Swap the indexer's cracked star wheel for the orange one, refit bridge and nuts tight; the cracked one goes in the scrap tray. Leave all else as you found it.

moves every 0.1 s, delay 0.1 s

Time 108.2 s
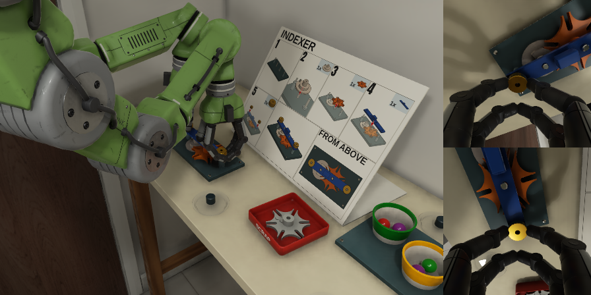C534 R499629432501600493595501530019t518483646i518519646m482505642r482494642e466578367 L472629467487599499503499400020t519518646i518482646m482495642r482506642e416568427

hold
Rt500511496i499484495m500493497r500507497 L499499498501499500500t500488495i501516494m500507497r500493497
R500499499500497500500t500504499i500495499m500497499r500502499 L499499498501497500500t500496499i500506499m500502499r500498499
R501499499500493500500t500499500i500501500m500501500r500499500 L499499498500493500500t500501500i500499500m500499500r500501500
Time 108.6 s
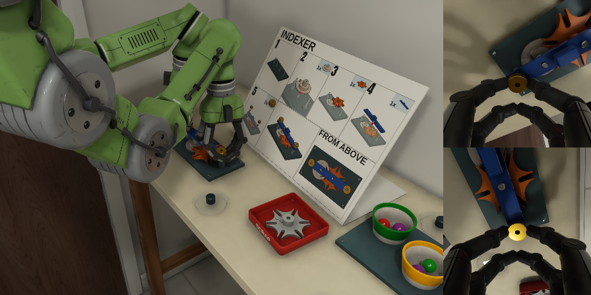C534 R499629432501600493595501530020t518483646i518519646m482506643r482494643e466578368 L472629467487599500504500400020t519518646i518482646m482495642r482507643e415568426

R502499500500480500500i500501500m500501500r500499500 L500499497500480500500t500502500m500499500r500501500
R504499502500466500500t500499500i500502500m500502500r500499500 L501499495500466500500t500502500i500499500m500498500r500502500
R504500504500453500500t500498500i500502500m500502500r500498500 L502499494500453500500t500502500i500498500m500498500r500502500
R505500505500444500500t500495500i500506500m500508501r500492501 L503499494500444500500t500505500i500495500m500492501r500508501
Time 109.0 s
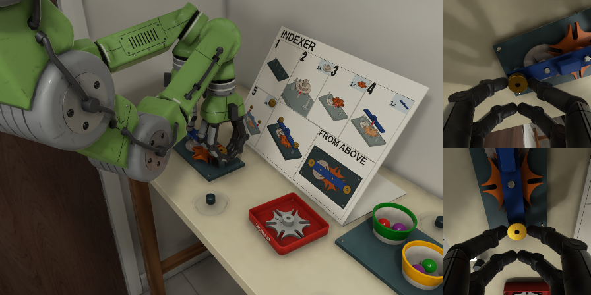C534 R501628433504600494578501562025t518480647i518521646m482507643r482492643e466577368 L472629465488599495539500408025t519521647i518480647m482493642r482509643e416570427

R504499506500440500500t500493499m500514502r500487502 L505500494500440500500t500506500i500494500m500486503r500513503
R502499507501440500500t500496500i500503500m500514503r500487503 L506500494500440500500t500504500i500496500m500486503r500513503
R499499507501440500500m500510502r500490502 L507499495500440500500t500501500m500489503r500509502
R497500506500440500500m500506501 L508499497500440500500r500505501
